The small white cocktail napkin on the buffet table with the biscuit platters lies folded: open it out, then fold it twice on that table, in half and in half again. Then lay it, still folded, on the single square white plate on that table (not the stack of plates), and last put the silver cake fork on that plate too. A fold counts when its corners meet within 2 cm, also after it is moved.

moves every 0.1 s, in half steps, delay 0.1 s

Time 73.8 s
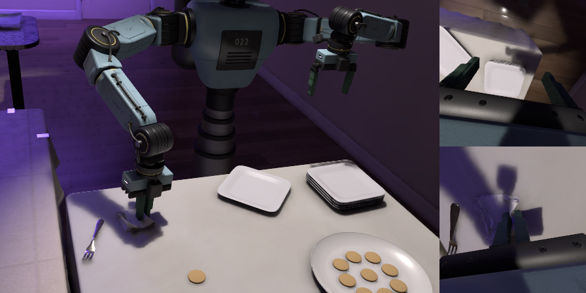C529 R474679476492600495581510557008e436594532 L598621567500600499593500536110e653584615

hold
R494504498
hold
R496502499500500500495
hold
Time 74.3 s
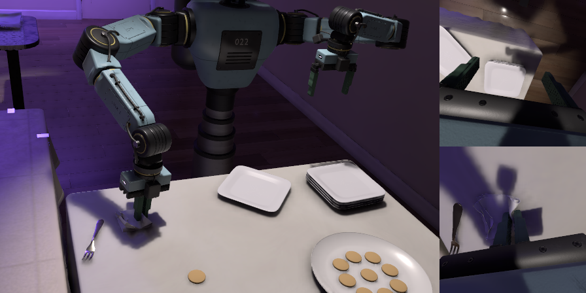C529 R473679475492600495581510557008e436594532 L598621567500600499593500536110e653584615

R497496501
R497494501e499490502
R497484498507500490500e492492504
R497476498512500482500
R497482498509502487500
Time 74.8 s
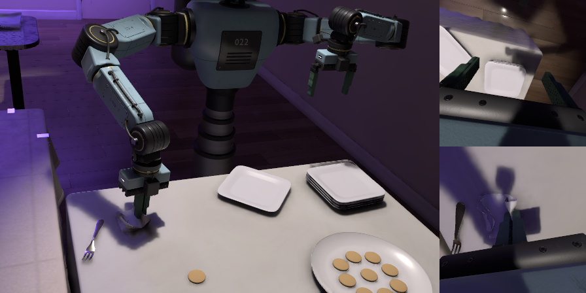C529 R473676475497600498582504557003e434593533 L598621567500600499593500536110e653584615

hold
hold
hold
R493470496 L500500500
R488438492
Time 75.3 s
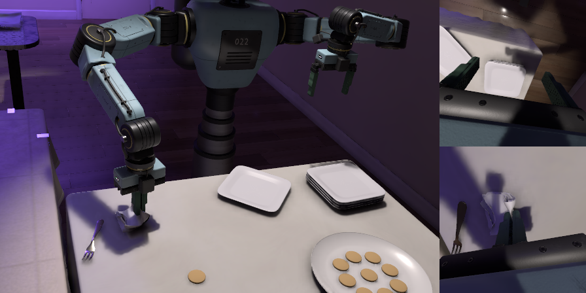C529 R472674475500600501582499557003e433592533 L598621567500600500593500536110e653584615

R490424491
R498428496502498501500
R523442506502492501500e506470502
R552460516500486500500e518472495
R574480526500484500500
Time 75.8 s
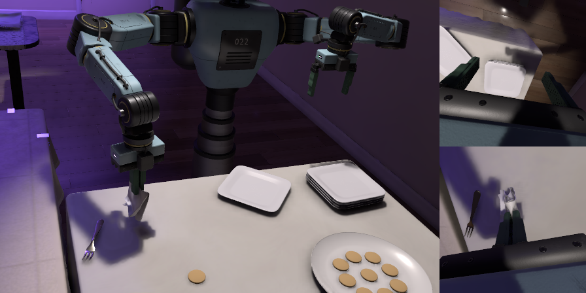C529 R473657474501600501581499559003e432586534 L598621567500600500593500536110e653584615

R586496534500482500500
R589504536500482500500
R589502533500482500500
R589502533500482500500e550490483
R590502534501482498500e554490484
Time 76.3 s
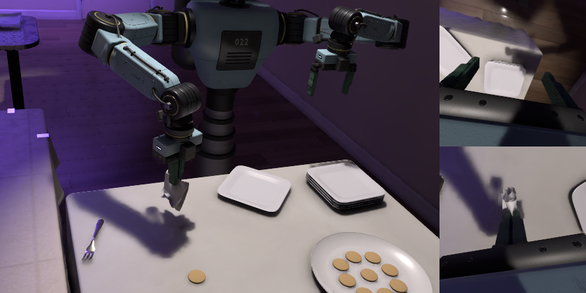C529 R498655483500600500569500573003e444583530 L598621567500600499593500536110e653584615

R590502534501482498500e559494484
R590502534500482500500
R589502533500482500500
R589502533501482498500
R587502535501482498500
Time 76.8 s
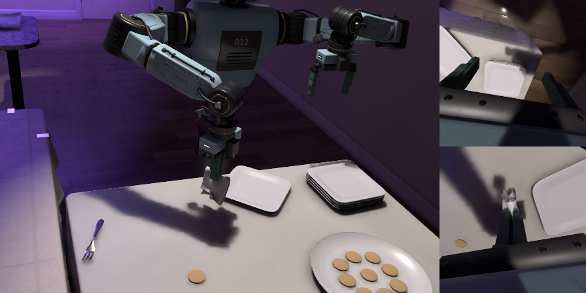C529 R523655493500600501555499583003e461583526 L598621567500600500593500536110e653584615

R589502533498482499500e570498496
R589502533500482500500e574496502
R582502532500482500500
R551502520
hold
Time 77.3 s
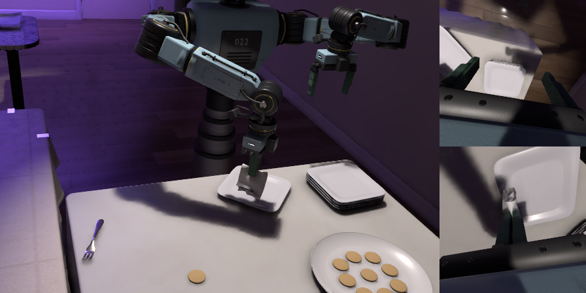C529 R545656501500600501542499591003e476583526 L598621567500600500593500536110e653584615

hold
hold
R500500500500498500500
hold
hold
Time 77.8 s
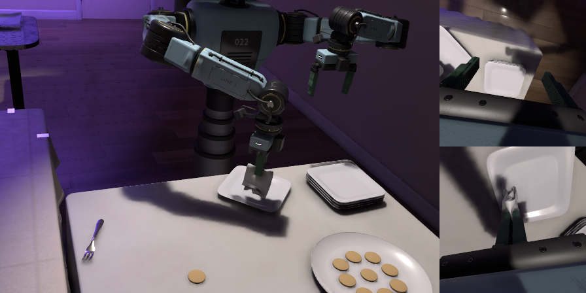C529 R547656502500600501540499592003e478583526 L598621567500600499593500536110e653584615

hold
hold
hold
hold
hold
R504512505
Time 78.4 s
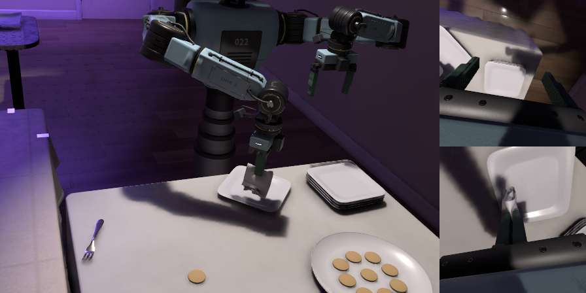C529 R547656502500600501540499592003e478583526 L598621567500600499593500536110e653584615

R507524512
R510532521
R513532528
R514530536
R518530541
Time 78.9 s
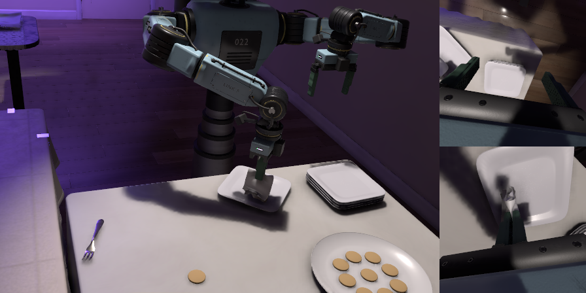C529 R549663507500600501540499592003e480587526 L598621567500600500593500536110e653584615

R518534538
R514536533e521510502
R511536527
R508534517
R505530511
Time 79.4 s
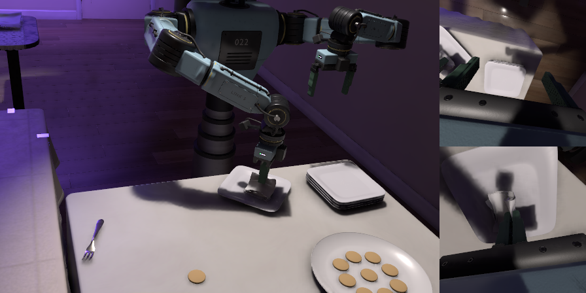C529 R553672516500600501540500592003e484590527 L598621567500600499593500536110e653584615

R503524507500500500510
R501512503500500500508
hold
hold
hold
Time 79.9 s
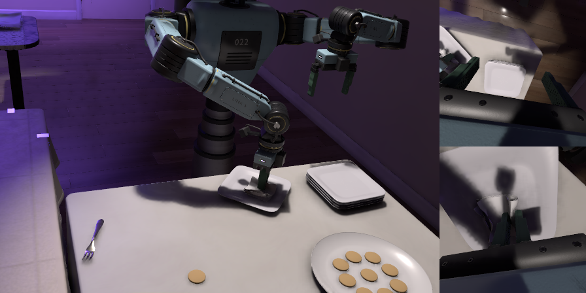C529 R553676518500600501540499592011e485592527 L598621567500600499593500536110e653584615

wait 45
R500500500500500500506
R500498500
R500494500
R500486500
R498476499500500500515
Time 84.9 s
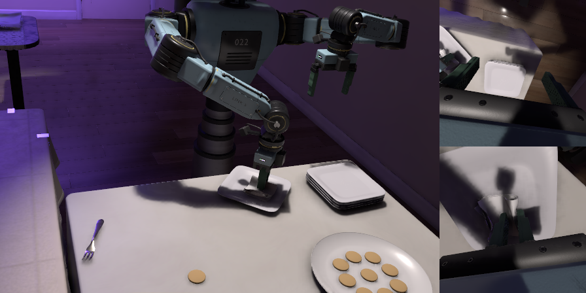C529 R553675518500600501540499592017e485592527 L598621567500600499593500536110e653584615

R491462496
R481450492500500500540
R460450485500500500540e458462498
R447458481500500500531
R463476487
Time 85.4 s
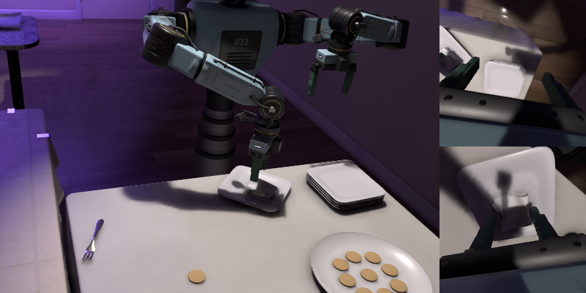C529 R546663514500600500540500592075e476584526 L598621567500600499593500536110e653584615

R488494497
R500500500
hold
R493500496500502500496
R464502475498514499500
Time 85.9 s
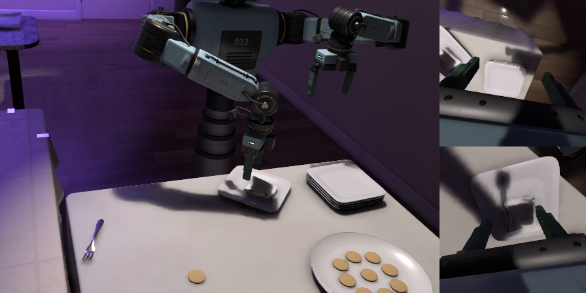C529 R544662514500600501540499592076e474583526 L598621567500600500593500536110e653584615

R432502454497526498496
R415502443497530498500
R415504443497530498496e431496506
R417504444497530498500
R415502443494530498496
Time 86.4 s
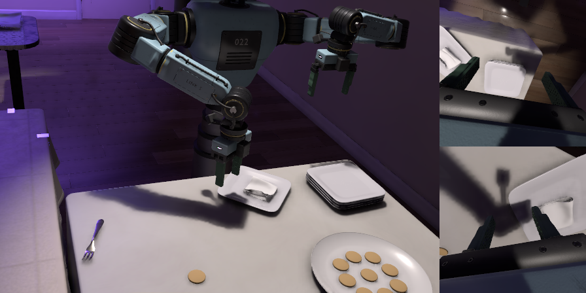C529 R522663499502600497563501577065e455583527 L598621567500600499593500536110e653584615

R414502442494530498500
R414502442497532498496e444502515
R415502443497530498500
R417502444496530499496
R415504443496530499500
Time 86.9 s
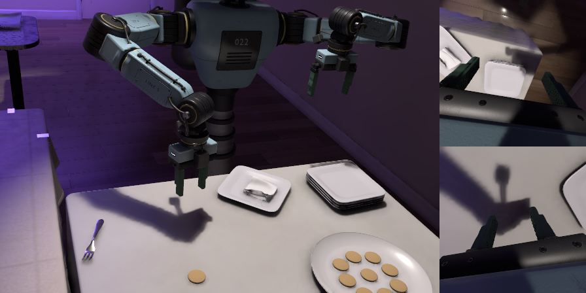C529 R498663483503600492583502555053e440585531 L598621567500600499593500536110e653584615

R415504443495530497495e469508510
R415502443495530497500
R415500443496530499496
R415502443496532499500
R417502441497532498496
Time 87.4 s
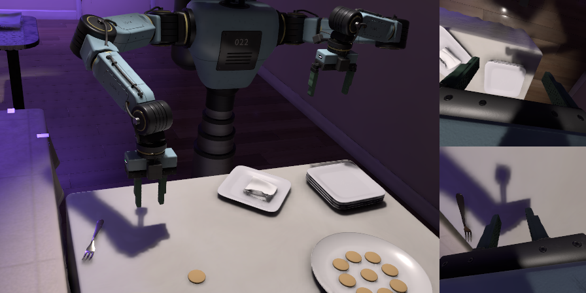C529 R477664469502599488595502532044e434587533 L598621567500600499593500536110e653584615

R414504442497530498500e499508502
R415504443494530498500
R420502446494530498500
R427508451496528499500
R452526468497518501500
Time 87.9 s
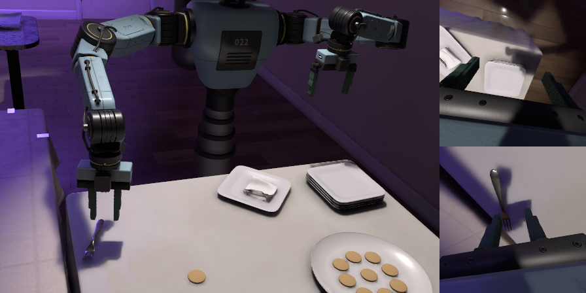C529 R452665453500599484600500501040e435593532 L598621567500600499593500536110e653584615

R481540485
R495530497
R500510500
hold
hold
R504516505498498499493
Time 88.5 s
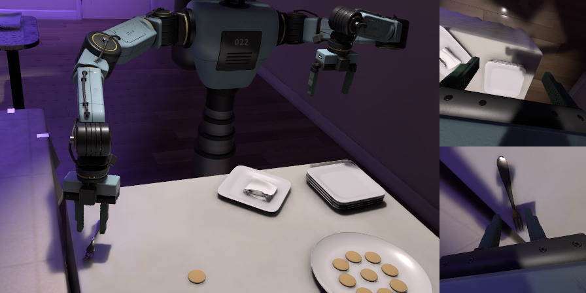C529 R449671451499599483600500498040e437597531 L598621567500600499593500536110e653584615

R507532512498498499491
R505536511
R501532506
R500522500
R500512500
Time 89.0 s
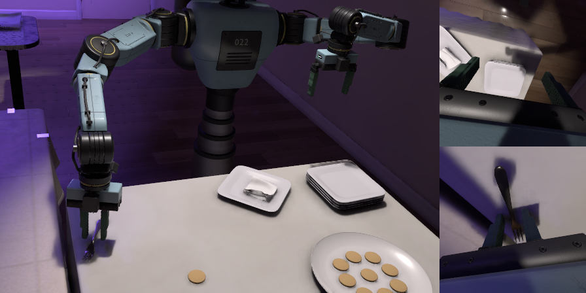C529 R450679453500599483600500499031e436601532 L598621567500600500593500536110e653584615

hold
R500502500500500500480
hold
hold
hold
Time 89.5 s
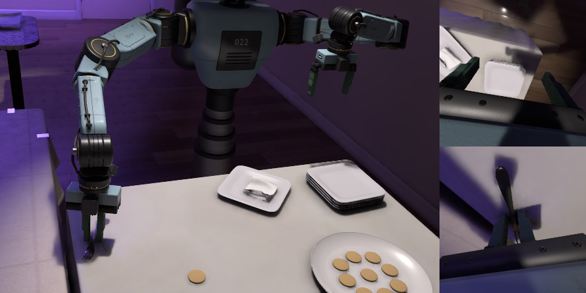C529 R450679453499598483600500499011e436601532 L598621567500600499593500536110e653584615

R504502501498498499489
hold
hold
hold
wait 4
R500480500
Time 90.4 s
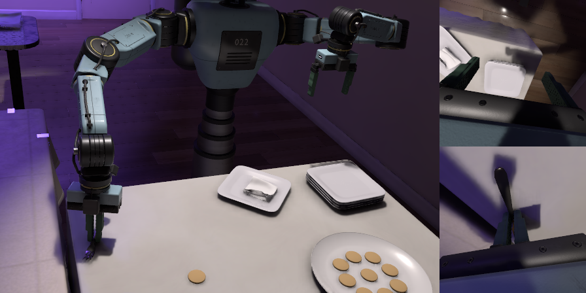C529 R450679453500598482600500500007e436601532 L598621567500600499593500536110e653584615

R502458501e492470502 Le500498500
R510444509
R519444515
R514464512
hold
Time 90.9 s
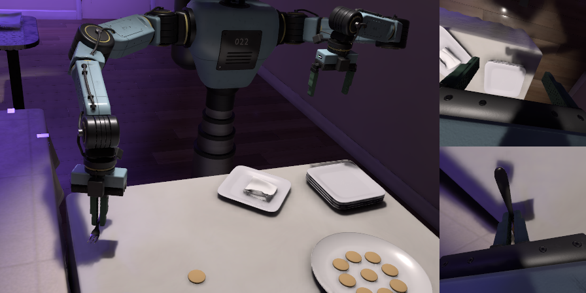C529 R453667455500598482600500499007e432593533 L598621567500600500593500536110e653584615

hold
hold
R534500525500504500500
R565500551502508501500
R577498561502510501500
R578498560501510498500
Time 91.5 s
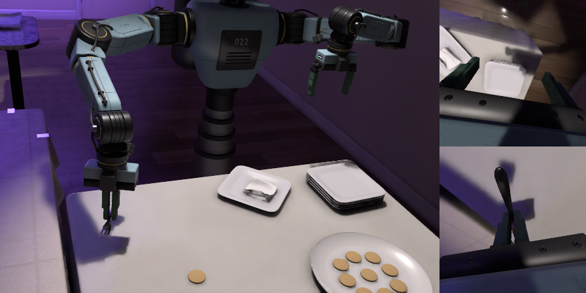C529 R460667460499598482600500496007e430591535 L598621567500600500593500536110e653584615

R576500559501510498500
R578500560500510500500
R578500560500510500500
R576498559501510498500
R576498559501510498500
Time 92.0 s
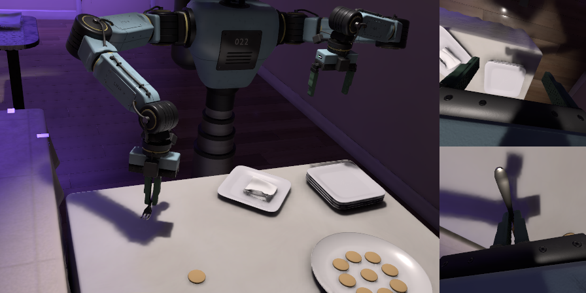C529 R484667478498598482599500486007e432587534 L598621567500600500593500536110e653584615

R576500559500510500500
R576500559502510501500e543488483
R576500559502508501500e547484484
R576498559500508500500
R576500559500510500500
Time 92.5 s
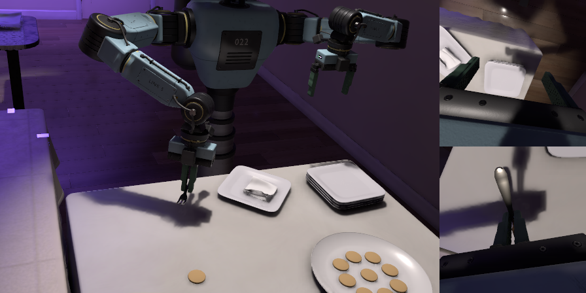C529 R505667495496598483597500477007e444584530 L598621567500600500593500536110e653584615

R575500558501510498500
R576500559501510498500e565496486
R576498559500510500500e576492488
R576500559500510500500e573496492
R571506555500508500500e571500495
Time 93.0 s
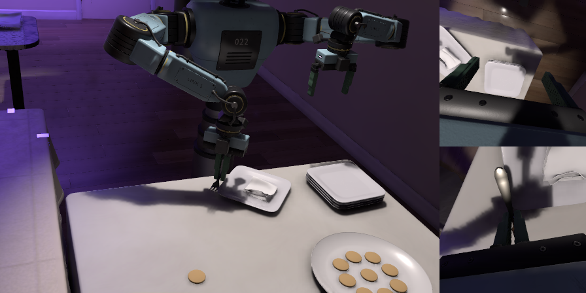C529 R524666509495598483595500469007e458583526 L598621567500600499593500536110e653584615

R562514547500508500500
R539530528
R514544512
R502540501
R501526498
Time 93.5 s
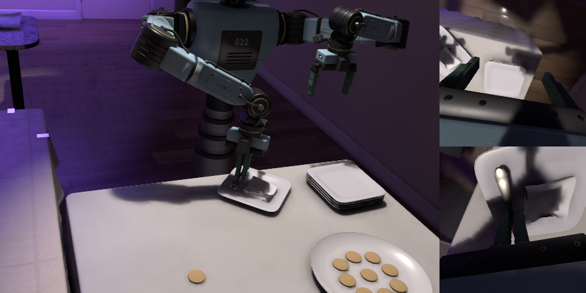C529 R537673519494598483593500464007e473587525 L598621567500600499593500536110e653584615

R500514500
R500508500
hold
hold
hold
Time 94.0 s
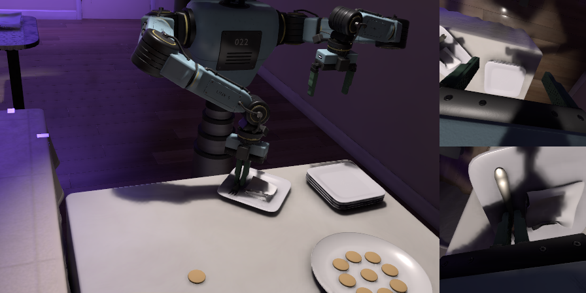C529 R538677519494598484593499464007e473590525 L598621567500600499593500536110e653584615

R500502500500500500510
R500502500500500500506
hold
hold
hold
hold
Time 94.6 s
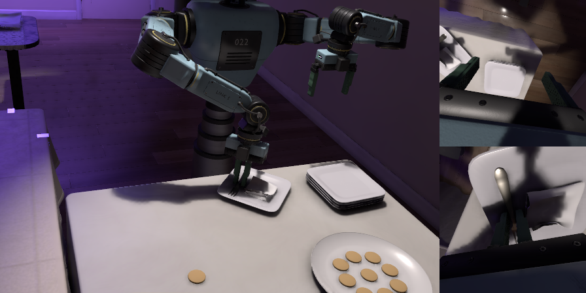C529 R538677519494599484593499464013e473590525 L598621567500600500593500536110e653584615

R500500500499500502504
R500498500
R498492499500500500504
R500482500
R500464500500500500510
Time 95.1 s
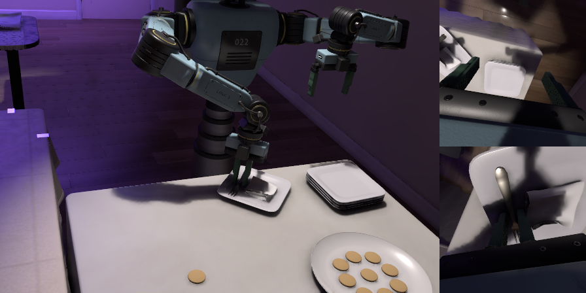C529 R537675519494598484593500464018e473589525 L598621567500600500593500536110e653584615

R498442499e488462504
R489428498503500499518e477454506
R478422493507500497500
R466422489511500495525
R454422486513500495500
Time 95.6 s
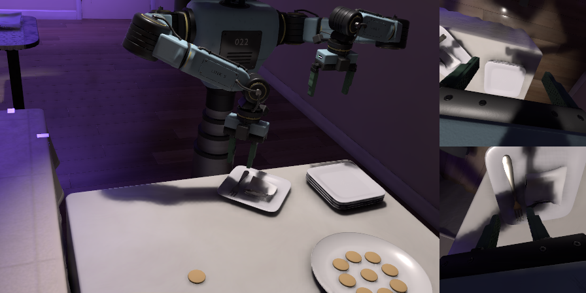C529 R533656518496599488593499464060e464579527 L598621567500600500593500536110e653584615

R446422483516500494528
R445422482516500494500
R458442486512500496500
R482474495
hold
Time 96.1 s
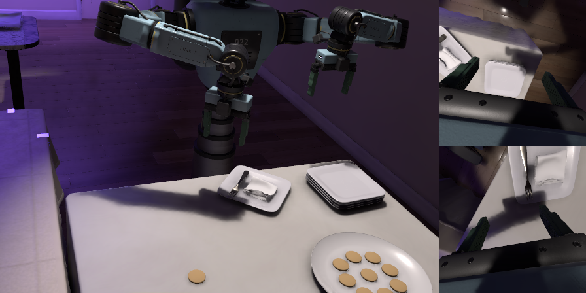C529 R521639514501600499593499464088e448575530 L598621567500600499593500536110e653584615

R500500500502500501500
hold
hold
hold
hold
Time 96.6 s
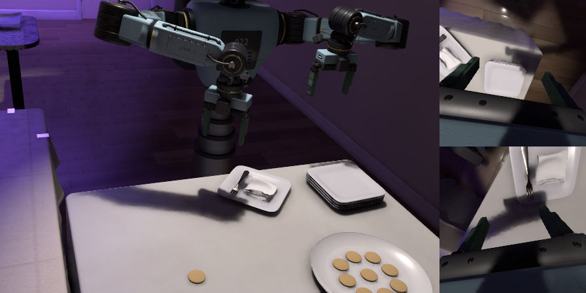C529 R521639514500600500593500464088e449575530 L598621567500600499593500536110e653584615

hold
hold
hold
hold
hold
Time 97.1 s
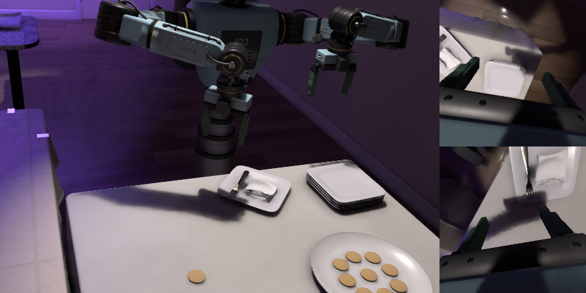C529 R521639514500600500593500464088e449575530 L598621567500600499593500536110e653584615

done
